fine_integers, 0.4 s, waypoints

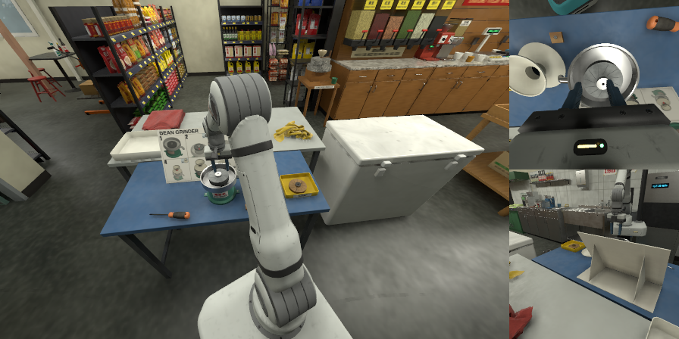R 597 -41 1000, 0 0 -100, 34 94 0, 46. Camera -4 110 1558, 64 -35 -68, -48 -88 0
59722,-4070,100043,5482,30910,66,4601

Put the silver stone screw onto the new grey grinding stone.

59366,-4294,100035,6005,30839,-3,4601
